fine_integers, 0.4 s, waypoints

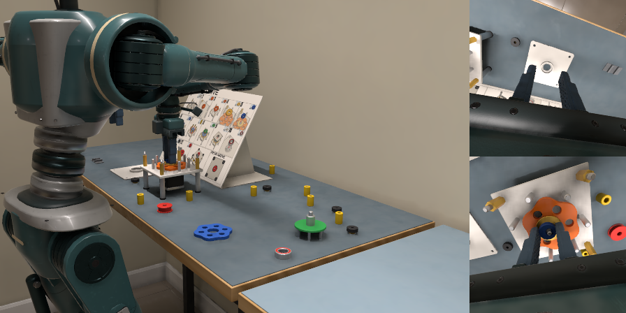R 358 112 97, 0 0 -100, -22 -98 0, 25. L 320 338 183, 0 0 -100, 9 100 0, 36. Base. Camera -480 -1050 455, 67 71 -24, 73 -69 0
35790,11227,9710,-31192,3437,-55,2475,32040,33835,18261,1356,31347,21,3648,0,0,0

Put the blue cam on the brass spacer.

35653,11230,9708,-31191,3442,-27,3974,32031,33843,18290,1356,31348,20,3648,-11,14,-2
